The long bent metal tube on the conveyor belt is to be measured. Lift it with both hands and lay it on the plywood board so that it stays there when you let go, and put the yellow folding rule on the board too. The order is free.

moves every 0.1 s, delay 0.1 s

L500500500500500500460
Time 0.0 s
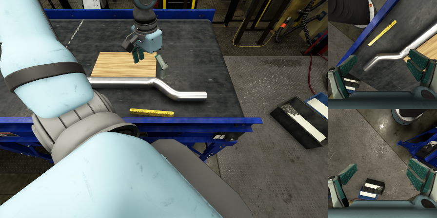C559 R659608253500600500430500571120e608569227 L490589349500600500430500571120e441504327

L496499502500501501460
L490498506500503503461
L480497514500506507500
L469495521500510511500
L460494527500513513500
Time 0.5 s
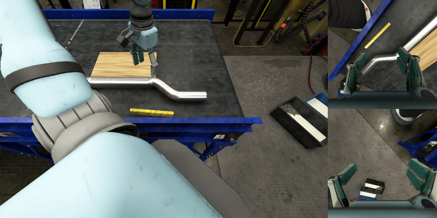C559 R659608254500600500430500571120e608569228 L483588354493600500435496576078e438507327

L456494529500514515500
L454493531500514517500
L455492531500514517500
L455492531501515517500
L455492530501515518500
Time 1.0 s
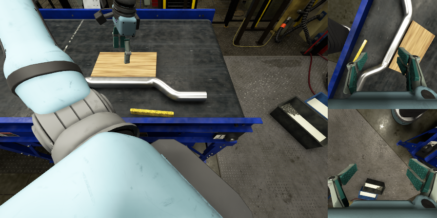C559 R659608253500600500430500571120e608569227 L460584370469595503460484590078e433515330

L454491531501515518500
L455491531501514517500
L457492530501514517500
L459493528501513516500
L468493522501511513500
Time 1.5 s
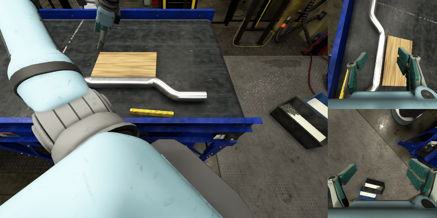C559 R659608253500600500430500571120e608569227 L433580388445582515493477597078e428525332

L480495514502507509500
L489497508502504506500
L496498503501502504500
L499499500
hold
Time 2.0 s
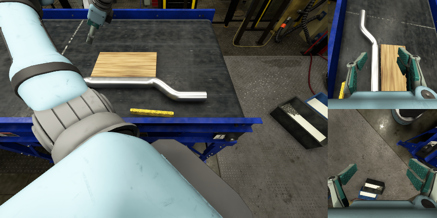C559 R659608253500600500430500571120e608569228 L427578393439577520503476597078e427527333

hold
R499501500 L500501500
R500505500e500505500 L500505500e500505500
R500510500e500510500 L500510500e500511500
R500515499e500516500 L500515500e500516500
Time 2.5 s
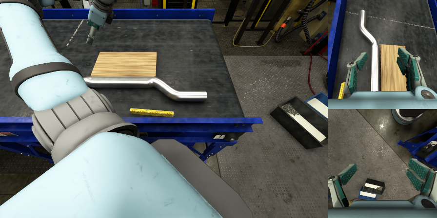C559 R659608254500600500430500571120e608570228 L427579393439576521503476597078e427528333

R500519500e500519500 L500518500e500519500
R500523500e500522500 L500523500e499522500
R500524500e500523500 L500524500e499523500
R500523500e500523500 L500523500e500523500
R500522500e500523500 L500523500e500523500
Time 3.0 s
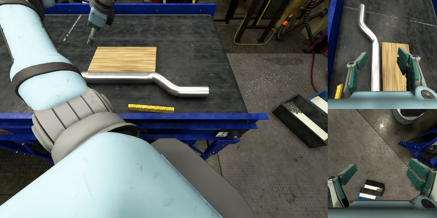C559 R659610253500600500430500571120e608570227 L427580393439576521503476597078e427528333

R500520500e500522500 L500521500e500522500
R500520499e500521500 L500520499e499522500
R500521499e500521500 L500520499e499521500
R500520500e500520500 L500519500e500519500
R500520500e500520500 L500520500e500520500
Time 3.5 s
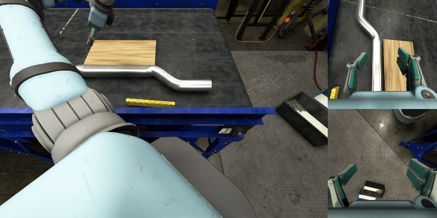C559 R659610253500600500430500571120e608569227 L427580393439576521503476597078e427527333

R500521500e500521500 L500521500e500521500
R500521500e500521500 L500521500e500521500
R500520500e500521500 L500520500e500521500
R500520500e500521500 L500520500e499521500
R500521500e500521500 L500521499e499521500
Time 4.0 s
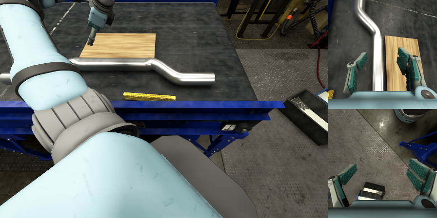C559 R659609253500600500430500571120e608569227 L427580393439576521503476597078e427527333

R500520500e500520500 L500520499e499520500
R500519499e500520500 L500519500e500520500
R500519499e500520500 L500519500e500520500
R500520500e500521500 L500520500e500520500
R500519500e500520500 L500519500e500520500
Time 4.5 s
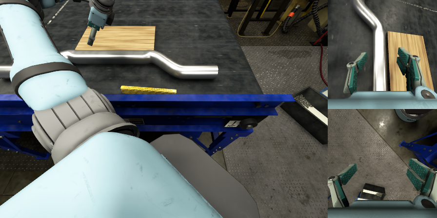C559 R659609253500600500430500571120e608569227 L427580393439576521503476597078e427527333

R500516500e500518501 L500515500e500518499
R500511500e500513500 L500510500e500513499
R500506500 L500506500
hold
L500501499
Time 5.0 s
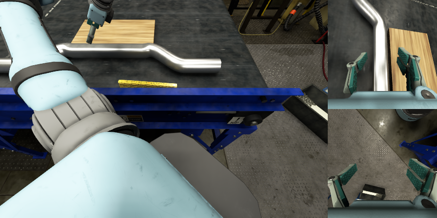C559 R659608254500600500430500571120e608569228 L427578393439576521503476597078e427527333

hold
hold
hold
L501507501
L502515502
L502525503
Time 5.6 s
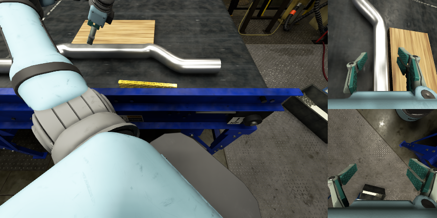C559 R659608254500600500430500571120e608569228 L427580393439576521503476597078e427527333

R499500501500500500460 L502533504
R499497506501501500460 L502533505
R498494513503502500460 L502527505
R496490523506503499466 L501520504
R494485533508505499500 L501513502
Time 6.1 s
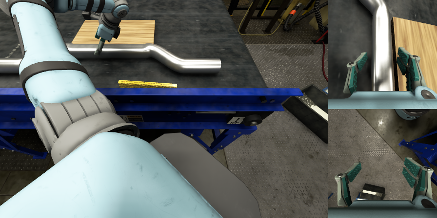C559 R658607256500600502431499572096e608568229 L428595395438576520502476597078e433529337

R492481539508506499500 L501507502
R490480541509506499500 L500504501500500499494
R488480541510506500500 L500502499
R486480542510506501500 L500501498500501499460
R484481540509506502500 L500500498500501499460
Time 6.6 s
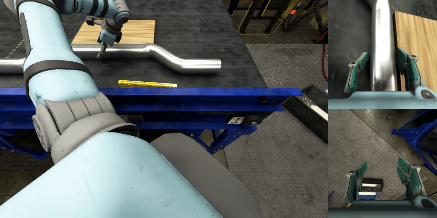C559 R653597277503598517439488578078e605562237 L428599395439576520502476597072e434530338

R482481539509506503500 L500500499500500500460
R480481539510507503500 L503500497500499500490
R479482538509506503500 L507500495500499500490
R477483537508506505500 L515500491500499500490
R476485535508506506500 L524500486499498499500
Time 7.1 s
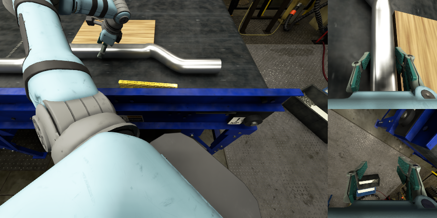C559 R642585301501594533451472582078e599554247 L430599395438576521502475597063e436529338

R475487534508506507500 L534500481
R476488531508506508500 L542499478497501497500
R475490530507506509500 L546498476
R474492528506506509500 L544498477
R471494529505506510500 L543498479
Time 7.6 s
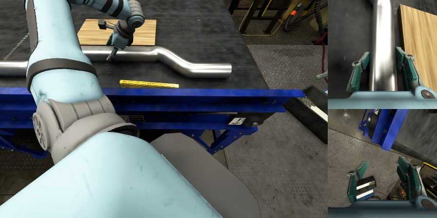C559 R628578319495590544464458583078e594551253 L443600388437575521501474597063e447522339

R467495529505505511500 L540497481
R465496527504505511500 L535497483
R463498526503505511500 L530497484
R463499523502505512500 L523497487
R462500521502505513500 L518497490
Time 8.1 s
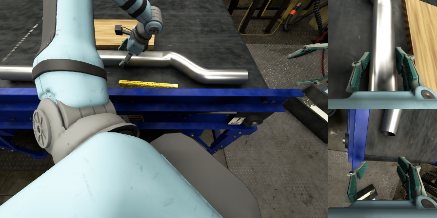C559 R607575335485585550482448583078e585549260 L458600381437575521502474597063e463515339

R464502517501505513500 L513497493
R468503515500504512500 L509497495
R478503510500503508500 L504497498498501499500
R487502505500502505500 L501497499
R494502502500501503500 L501497500
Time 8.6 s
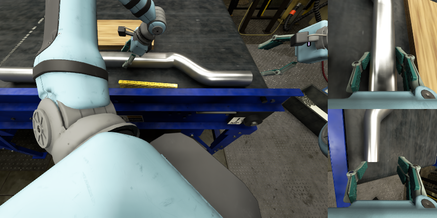C559 R587575345472581552500446584078e577549265 L460600379438576521501475597063e464514339

R498501500 L500497500
hold
L500497500499501500500
hold
hold
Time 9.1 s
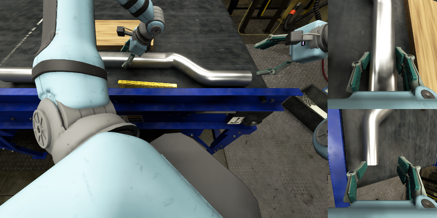C559 R585576346471580552502446584078e576550266 L460600379439577521501475597063e461514339

hold
hold
R501499498
hold
hold
hold
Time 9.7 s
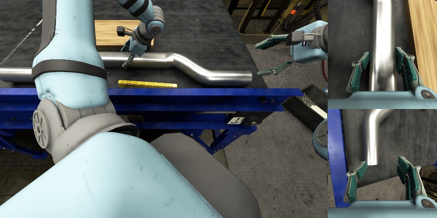C559 R586576346471580552502446584078e576550266 L460600380440577521502475597063e462514339

R496503499500499501500
R492509499499499502500 L500497500499500501514
R487517499497498503500 L500497500499500501509
R483525498496498504500 L499497500498500501515
R487530499497499504500 L495496500499501500500
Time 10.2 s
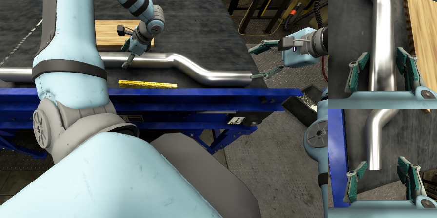C559 R580583346466580549503449586078e574556267 L460599380439577521502476597073e462514339

R493531501499499502500 L489493500501501499500
R497526501 L477493499502501497500
R499520501 L468497499503501496500
R499513501 L470504501503501497500
R500509501 L477509502502501499500
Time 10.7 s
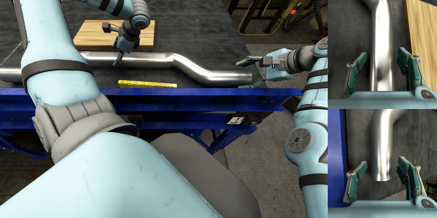C559 R578596346464580548503450586078e572562266 L449597380445580524503472596078e441519337

R502506501 L487508502
R502504501500500500494 L495505501501500501494
R502505501 L499502498
R500505501 L500501497
R500503501
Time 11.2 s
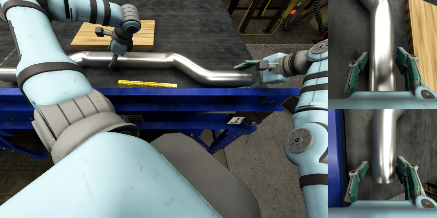C559 R578599347464580548503450587072e572562266 L444600380446580526503471596072e429531335

R500501500 L499500499
hold
R500500500500500500460 L500500499500500500460
R500500500500500500460 L500500499500500500460
R500499500500500500460 L500500500500500500460
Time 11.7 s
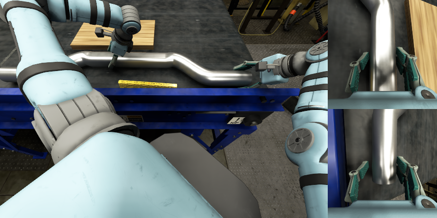C559 R579600347464580548503450586068e573562266 L444600380445580526503471596064e429531335

R499502497499500500460 L500500500500500501490
R499502497499500500490 L500500500500500500490
R499502497499499500490 L500499500500500500490
R499502497499499500490
hold
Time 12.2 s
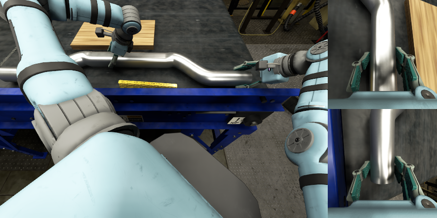C559 R579599347464580548503450586062e573562266 L444600380445579526503471596063e429531335

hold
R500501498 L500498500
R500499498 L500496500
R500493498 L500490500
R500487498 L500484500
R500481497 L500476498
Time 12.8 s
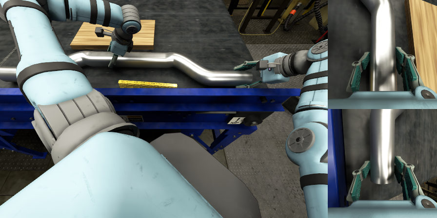C559 R579598347464580548503450586062e573561266 L444600380446580525503472596063e429531334

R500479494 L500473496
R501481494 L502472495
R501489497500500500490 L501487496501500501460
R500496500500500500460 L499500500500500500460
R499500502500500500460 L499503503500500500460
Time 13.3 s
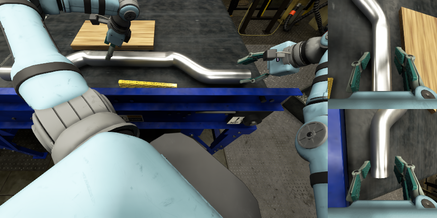C559 R578590348464580548503450586063e573556268 L444590380445579527503470595065e426530334

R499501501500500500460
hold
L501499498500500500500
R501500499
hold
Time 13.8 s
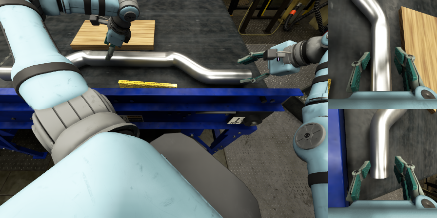C559 R578590347464580548503450586063e573557267 L444590380445579526503471595064e427529333

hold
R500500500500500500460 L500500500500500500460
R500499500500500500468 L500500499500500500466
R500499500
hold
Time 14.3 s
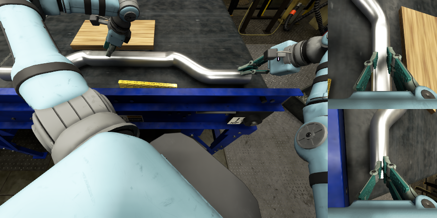C559 R578589347464580548503450586000e573556267 L444590380445579526503471596017e427529333

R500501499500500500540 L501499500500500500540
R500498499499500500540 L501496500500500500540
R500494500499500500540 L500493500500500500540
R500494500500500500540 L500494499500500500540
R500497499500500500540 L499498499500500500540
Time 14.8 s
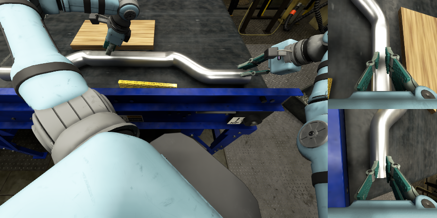C559 R578588347464581547503450587027e573554267 L444589380445579526503471596025e427528333

R502501499501501500531 L495502500498500501537
R503503500502501499500 L489505501496499502500
R506508501503501497500 L481510503493499503500
R509514501503502495500 L474514503491499503500
R507517502503502496500 L477518503492499503500
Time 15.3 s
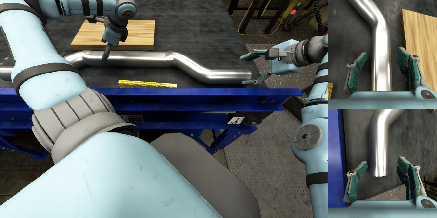C559 R580589347467580550503448585078e573559267 L439591381443580521503477597078e425533333

R502516504 L485519503495499503500
R501513504 L493515502
R501510502 L499511501499500501500
R501505501 L501507500
R500503501500500500494 L500504500501500500494
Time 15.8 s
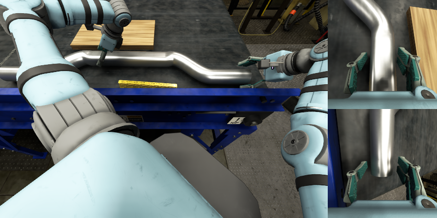C559 R582597349470580553502446584078e572564266 L432600382440579512502487599078e426537334

R500503501 L500503500
R500505501 L500503499
R501504501
hold
hold
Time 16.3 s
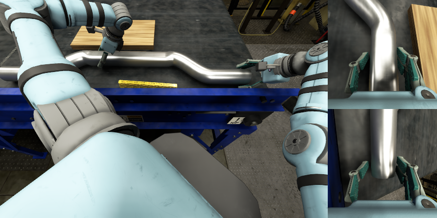C559 R582600350470580552502446584072e573563266 L432602382440579513502486599072e426537335

R500500499500500500460 L500500500500500500460
R499500500500500500460 L500500500500500500460
R499499500500500500460 L500500500500500500460
R499502498499500500460 L500500498499500500460
R500502498500499499490 L500500498499500500490
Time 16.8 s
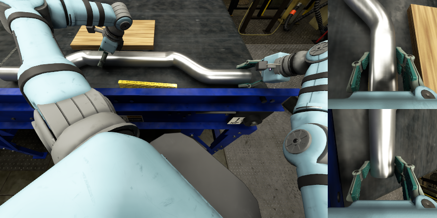C559 R582599350470580553503445584062e572563266 L432602382440579513502486599063e426537335

R500502498500499499490 L500500498500500500490
R500501498500499499490 L500500498500500499490
R500500498 L500498498
R500497498 L500496498
R500494498 L500493498
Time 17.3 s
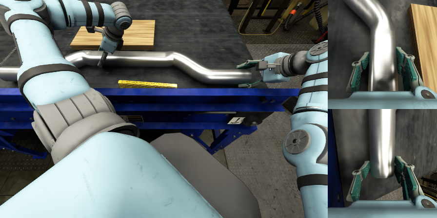C559 R582599349471580553503445584062e572563266 L432602382441579513503486599063e425539334

R500491498 L500489498
R499489498 L500486498
R500489497501499500500 L501485497
R500492496
R500495496 L501490497
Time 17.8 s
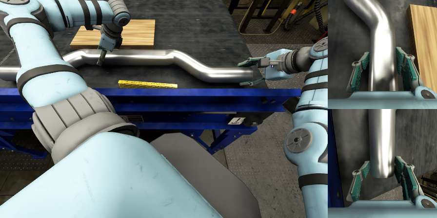C559 R582596349471580553502446584062e573562265 L432600382442580512503487599063e424540333

hold
hold
R500494496 L501488496
R500488496 L501483496
R501480495 L502475497501500502500
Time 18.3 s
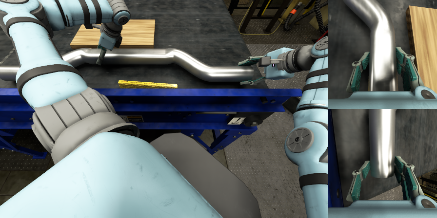C559 R582595349471580553502445584062e573560265 L432598382442580512503487599063e424539332

R501475496 L502469500
R503479498501502500500 L507468512502502502500
R506488500502504500500 L513476526503504502500
R508497503502506501500 L518485535504505502500
R508503503501506501500 L519491539506506502500
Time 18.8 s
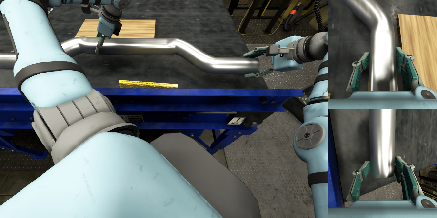C559 R583586351473578556505443582062e574556266 L434588389442580514506488599062e434524335

R506505503501507501500 L519492539506507501500
R504504502501507501500 L518491538507507501500
R503501502501506502500 L517491537507507502500
R503502501501506502500 L517492535507506502500
R502506500501505502500 L515496529506505501500
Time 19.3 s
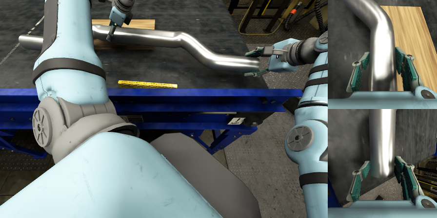C559 R586590355481575563515439578062e572561266 L444588413444579524519484597062e462524343

R501510500500504503500 L512500522506504501500
R499511498 L507503512506503502500
R498509495499501502500 L504505504505501501500
R499505496 L501505501
R499502499 L501504501
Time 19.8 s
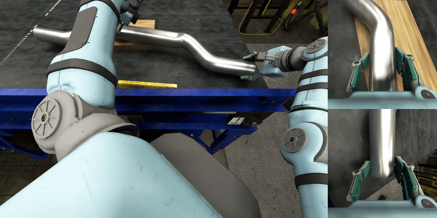C559 R587596357483575563521440577062e571563266 L447592421443577529526483595062e469532346

R499499501 L500504501
hold
L500502501
hold
R500496501
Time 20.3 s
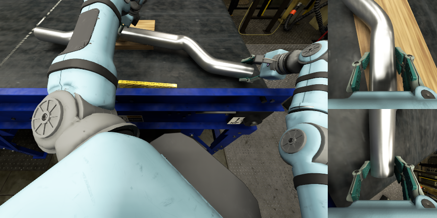C559 R587599357483576563522441578062e571563267 L448593422443577530526482595062e469533347

hold
R499497502503499499514 L499506502504499498515
R499497502503499499508 L499506502504499498510
R500498501
hold
R500500500500500500508 L500500500501500499506
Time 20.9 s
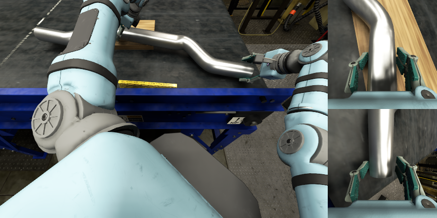C559 R587598357483575564521439577070e571564267 L448595422444577532525479594073e469533347

R501497501 L503497499
R501493502 L508494498501501497500
R501492500 L518492493503502494500
R500492498 L528492489504502491500
R499487495 L536493487505503489500
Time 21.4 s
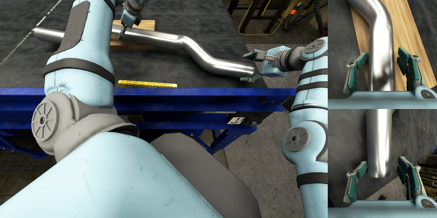C559 R587595357483575564521439577078e571561267 L454592420450579536525473593079e467528346

R499481493 L540495487506504487500
R499473494 L538499488505504487500
R498464495 L535503491504503489500
R496462490 L527505495503503491500
R495464483 L519505497502502493500
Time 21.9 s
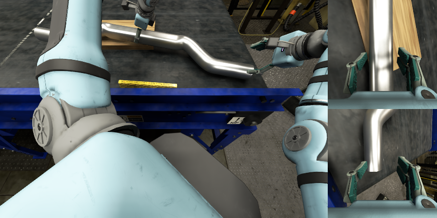C559 R586581354483575564521439576078e571561267 L474591415469582547524459588079e465517341

R493469478 L512504498501501495500
R493473477 L506503499500501497494
R495482482 L502502499
R496489488 L500501498
R498495495
